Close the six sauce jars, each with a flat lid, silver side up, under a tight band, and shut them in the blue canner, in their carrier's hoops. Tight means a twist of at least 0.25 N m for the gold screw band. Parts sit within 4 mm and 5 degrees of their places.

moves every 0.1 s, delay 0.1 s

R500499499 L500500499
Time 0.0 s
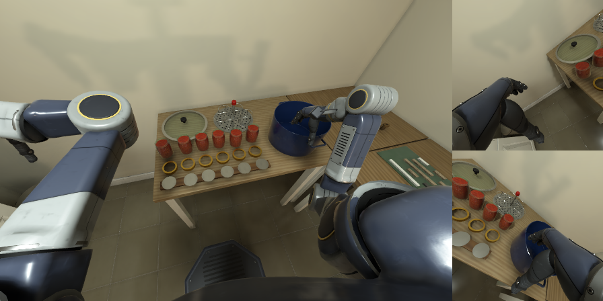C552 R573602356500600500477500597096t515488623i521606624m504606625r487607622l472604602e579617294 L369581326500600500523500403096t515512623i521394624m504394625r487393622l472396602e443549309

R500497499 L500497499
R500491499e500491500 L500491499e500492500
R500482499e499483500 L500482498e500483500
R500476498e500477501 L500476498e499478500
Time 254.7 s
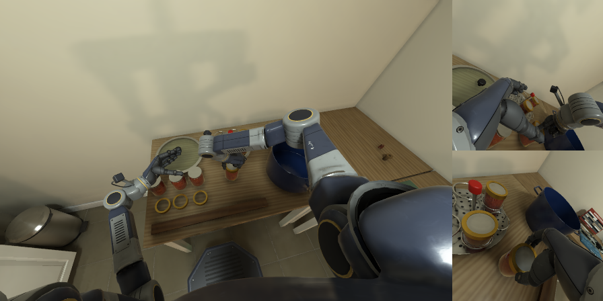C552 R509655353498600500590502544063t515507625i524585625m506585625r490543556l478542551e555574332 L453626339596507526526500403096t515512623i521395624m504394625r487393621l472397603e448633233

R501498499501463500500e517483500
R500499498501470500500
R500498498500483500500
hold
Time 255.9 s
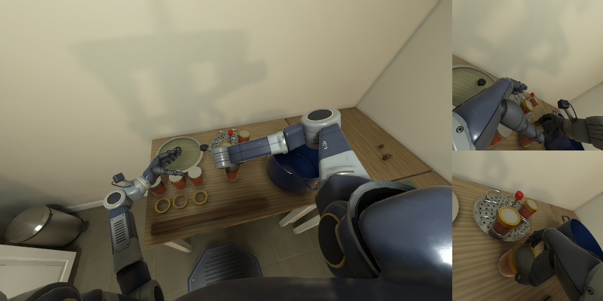C552 R508655353499600499551501586063t515507625i524585625m506585625r490543556l478542551e568575329 L453626339596507526526500403096t515512623i521395624m504394625r487393621l472397603e448633233

Re509541480
Re505540478
Re502539476
Re499537474
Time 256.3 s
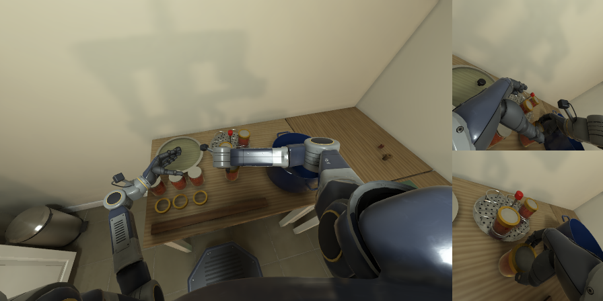C552 R508655353499600499551501586063t515507625i524585625m506585625r490543556l478542551e572594320 L453626339596507526526500403096t515512623i521395624m504394625r487393621l472397603e448633233

Re495536473
Re492534472
Re489531472
R499498499e487528472
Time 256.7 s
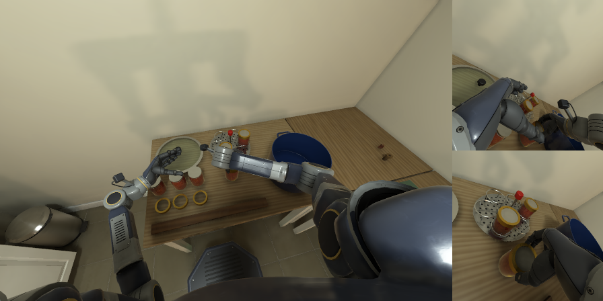C552 R509655353499600499551502586063t515507625i524585625m506585625r490543556l478542551e570610308 L453626339596507526526500403096t515512623i521395624m504394625r487393621l472397603e448633233

Re484525472
Re483522472
Re482519473
Re481517475
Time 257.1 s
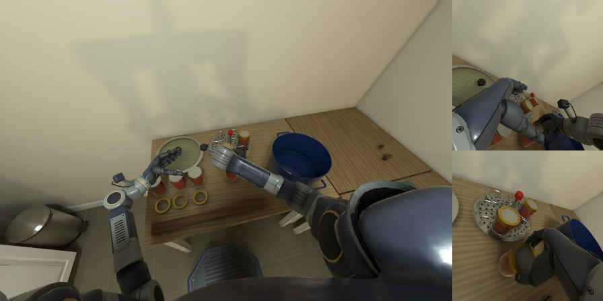C552 R508655353499600499551502586063t515507625i524585625m506585625r490543556l478542551e563622295 L453626339596507526526500403096t515512623i521395624m504394625r487393621l472397603e448633233

Re481514477
Re482511479
Re483508481
R501498499e488506487
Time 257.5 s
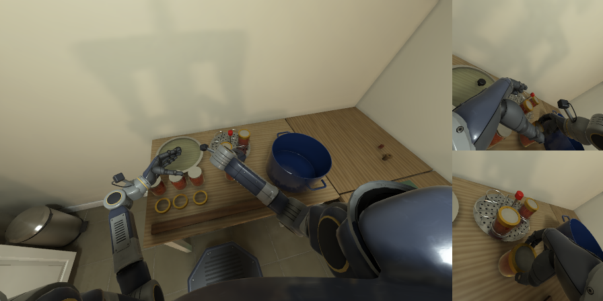C552 R508655353499600499551501586063t515507625i524585625m506584625r490543556l478542551e555628285 L453626339596507526526500403096t515512623i521395624m504394625r487393621l472397603e448633233

Re495503495
hold
hold
hold
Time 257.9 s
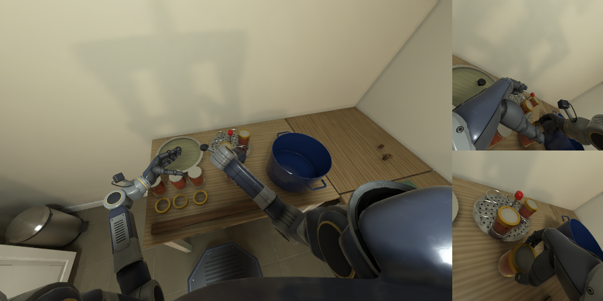C552 R509655353499600499551501586063t515507625i524585625m506584625r490543556l478542551e552630281 L453626339596507526526500403096t515512623i521395624m504394625r487393621l472397603e448633233

hold
hold
R499497498500494500500
R498495498500488500500
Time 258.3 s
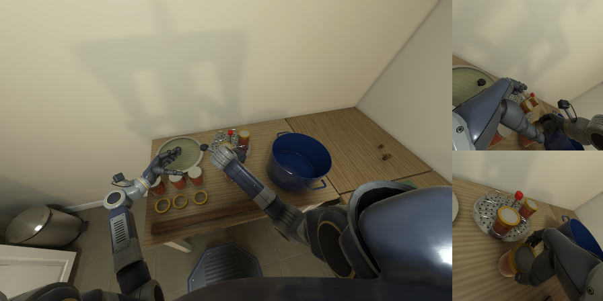C552 R509655353499600499551501586063t515507625i524585625m506584625r490543556l478542551e552630281 L453626339596507526526500403096t515512623i521395624m504394625r487393621l472397603e448633233

R496492497500479500500
R494490496500470500500
R492487495500460500500
R490484495500452501500
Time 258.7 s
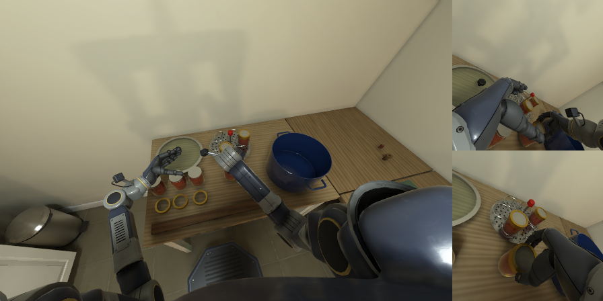C552 R507652352500600498522502598063t515507625i524585625m506584625r490543556l478542551e554631276 L453626339596507526526500403096t515512623i521395624m504394625r487393621l472397603e448633233

R489482495501448501500
R490482495501446500500
R489482496501445500500e517491527
R489483496500445501500e520485539
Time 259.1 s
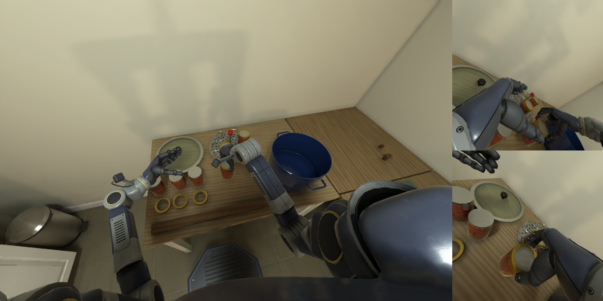C552 R502646350501600499447501585063t515507625i524585625m506584625r490543556l478542551e557631275 L453626339596507526526500403096t515512623i521395624m504394625r487393621l472397603e448633233

R489483495499446501500e518480546
R489482495499446500500
R489482494500445500500
R489482494499445501500
